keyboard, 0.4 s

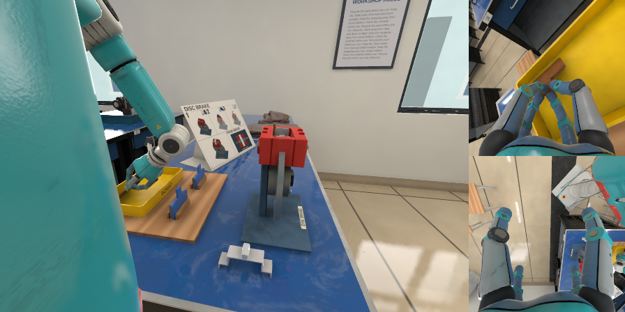R 355 -224 -107, 0 100 0, -55 0 84, 126, tips 0 -73 123, 72 0 123, 0 72 123, -72 0 123. L -307 291 528, -71 70 14, 19 0 98, 17, tips 0 15 122, 6 0 123, 0 -15 122, -5 0 122. Base. Head 57 21. Camera 1159, 0 35 94, 100 0 0

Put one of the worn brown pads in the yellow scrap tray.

L> d1 r1 thumb 1 28 18 index 38 0 38 middle 2 -39 31 ring -34 0 30
